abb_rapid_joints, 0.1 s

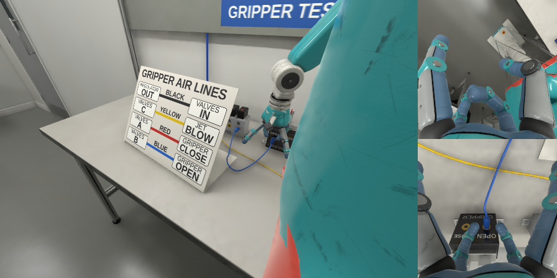R joints 4 97 -60 108 68 -37 74, 201 -581 77, 0 -9 -100, 71 -70 7, 109, tips 0 -95 109, 95 0 109, 0 28 123, -28 0 123. L joints 113 32 -58 73 -69 115 -16, 416 46 603, 0 0 -100, 0 -100 0, 50, tips 0 32 123, 73 0 123, 0 -32 123, 17 0 79. Torso joints 660. Base. Head -57 35. Camera 123 -74 411, 44 -69 -58, -84 -54 0
T_ROB_R: MoveAbsJ [3.8,96.8,-59.7,107.7,67.8,-36.9,73.6], vmax, fine, tool0;
T_ROB_R: g_MoveTo 109.4;
T_ROB_R: Set_thumb [0.0,-94.7,108.7];
T_ROB_R: Set_index [95.0,0.0,109.1];
T_ROB_R: Set_middle [0.0,28.1,123.2];
T_ROB_R: Set_ring [-27.8,0.0,123.1];
T_ROB_L: MoveAbsJ [112.7,31.6,-58.0,72.9,-69.1,114.6,-16.3], vmax, fine, tool0;
T_ROB_L: g_MoveTo 49.9;
T_ROB_L: Set_thumb [0.0,31.6,123.1];
T_ROB_L: Set_index [72.8,0.0,123.1];
T_ROB_L: Set_middle [0.0,-31.6,123.3];
T_ROB_L: Set_ring [17.1,0.0,79.4];
Set_torso [659.7];
Set_base [0.0,0.0,0.0];
Set_head [-57.2,35.4];

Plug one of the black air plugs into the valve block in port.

T_ROB_R: MoveAbsJ [3.3,102.0,-58.9,115.0,66.3,-37.0,74.2], vmax, fine, tool0;
T_ROB_R: g_MoveTo 109.5;
T_ROB_R: Set_thumb [0.0,-95.5,108.1];
T_ROB_R: Set_index [95.0,0.0,109.7];
T_ROB_R: Set_middle [0.0,28.4,123.3];
T_ROB_R: Set_ring [-27.6,0.0,123.2];
T_ROB_L: g_MoveTo 49.4;
T_ROB_L: Set_thumb [0.0,31.8,123.0];
T_ROB_L: Set_middle [0.0,-31.3,123.3];
T_ROB_L: Set_ring [17.0,0.0,79.4];
Set_base [-0.1,0.0,0.0];
